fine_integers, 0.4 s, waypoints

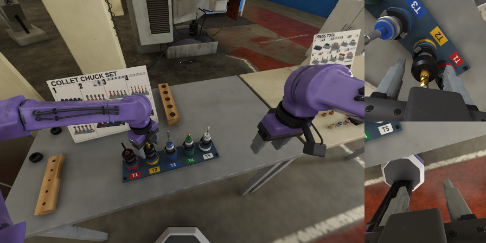R 356 -248 1104, 1 0 -100, 19 -98 0, 59. L 427 131 978, -1 -1 -100, -82 58 1, 64. Base. Head 0 49. Camera 128 0 1472, 66 0 -75, 0 -100 0
35584,-24752,110356,31257,3024,96,5922,42656,13078,97826,14353,-27798,-3,6449,0,0,0,-12,8493

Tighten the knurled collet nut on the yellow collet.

35589,-24752,110391,31207,3281,71,5922,42661,13028,97870,19101,-24794,-27,6449,0,-3,-13,-17,8493
